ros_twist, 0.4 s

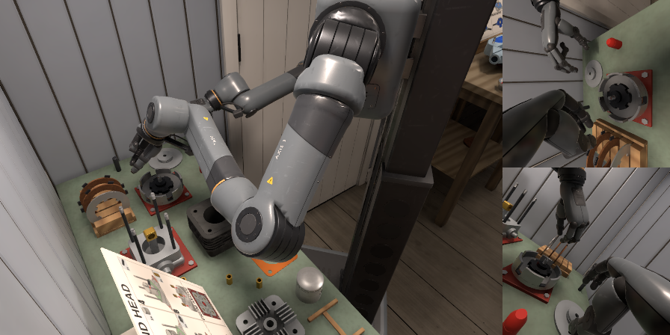R 505 -8 89, 39 31 -87, 68 54 50, 64, tips 17 6 124, 27 86 125, 6 87 125, -13 40 67. L 533 182 138, 52 40 -75, -33 91 25, 12, tips 17 -33 124, 25 -61 124, 6 -61 125, -13 -40 67. Base. Camera 69 783 743, 20 -72 -66, -97 -25 -2

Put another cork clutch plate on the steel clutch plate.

right_twist: {linear: {x: 0.000, y: 0.000, z: 0.000}, angular: {x: 0.00, y: 0.00, z: 0.00}}
right_gripper: {position: 0.064}
right_thumb: {thumb_x: 0.000, thumb_y: 0.000, thumb_z: 0.000}
right_index: {index_x: 0.000, index_y: 0.000, index_z: 0.000}
right_middle: {middle_x: 0.000, middle_y: 0.000, middle_z: 0.000}
right_ring: {ring_x: 0.000, ring_y: 0.000, ring_z: 0.000}
left_twist: {linear: {x: 0.052, y: 0.014, z: 0.003}, angular: {x: -0.33, y: -0.02, z: 0.57}}
left_gripper: {position: 0.012}
left_thumb: {thumb_x: 0.000, thumb_y: 0.000, thumb_z: 0.000}
left_index: {index_x: 0.000, index_y: 0.000, index_z: 0.000}
left_middle: {middle_x: 0.000, middle_y: 0.000, middle_z: 0.000}
left_ring: {ring_x: 0.000, ring_y: 0.000, ring_z: 0.000}
cmd_vel: {linear: {x: 0.000, y: 0.000}, angular: {z: 0.000}}
